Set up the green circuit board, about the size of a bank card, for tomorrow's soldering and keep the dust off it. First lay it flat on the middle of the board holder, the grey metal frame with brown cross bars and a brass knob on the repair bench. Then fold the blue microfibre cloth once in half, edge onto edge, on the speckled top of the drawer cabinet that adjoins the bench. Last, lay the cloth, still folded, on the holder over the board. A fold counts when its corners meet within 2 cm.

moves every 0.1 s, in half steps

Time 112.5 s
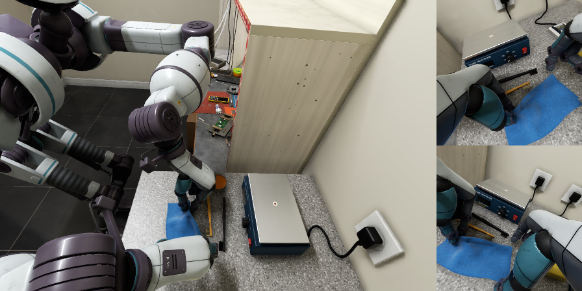C545 R490623283499597522599498514062t521502653i521614654m508554593e369628251 L487628317481595476402479493000t522455654i526436655m509444578e484562443

hold
R500504500
hold
hold
R502508502500494498500
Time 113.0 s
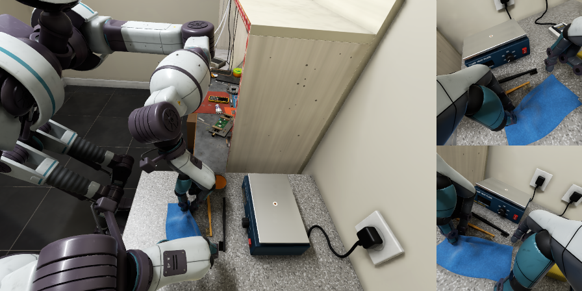C545 R490624284499597522599498514062t521502653i521614654m508554593e368629252 L487628317481595476402479493000t522455654i526436655m509444578e484562443

R504518502502490498500
R502524502502492498500
R500524500
R500520500
R500514500t500502500i500498500
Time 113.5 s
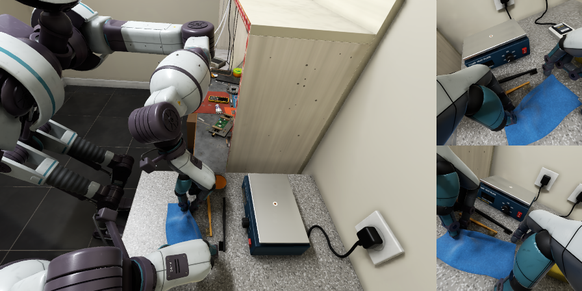C545 R491629284500597523598496519062t521502653i521614654m508554593e367632253 L487628317481595476402479493000t522455654i526436655m509444578e484562443

R502508500
R504504500t500503500i500497500
R506504501500500500500i500497500
R506502501t500507501i501494501m500500499
R506502501t500512501i501490501m501499496
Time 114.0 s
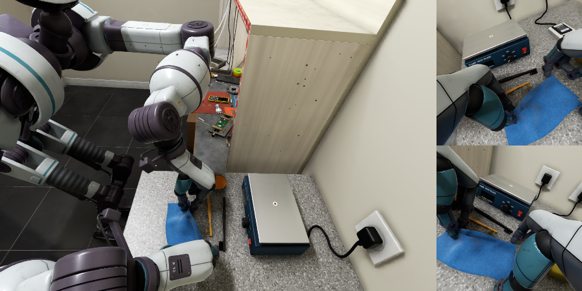C545 R491630284499597523598497519059t522503653i521609654m508554593e368631253 L487628317481595476402479493000t522455654i526436655m509444578e484562443

R506502501
R506504501t500512500i501491500m500500496
R506504501t500513499i501491499m500500496
Rt500512499i500492499m500500496
Rt499509499i499494499m500500496
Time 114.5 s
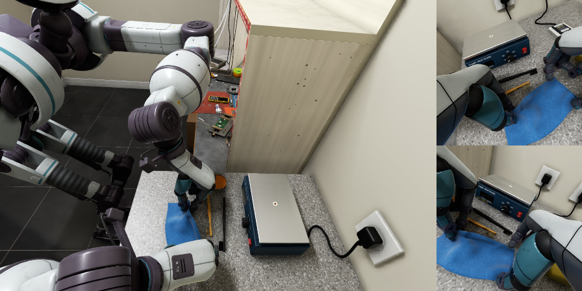C545 R492629284499597523598497519036t522518653i523594654m509554586e369631253 L487628317481595476402479493000t522455654i526436655m509444578e484562443

Rt499506500m500500496
hold
Rm500501499
Rm500501502
R502504502t499502500i500500501m500500503 Lt501485495i501514495
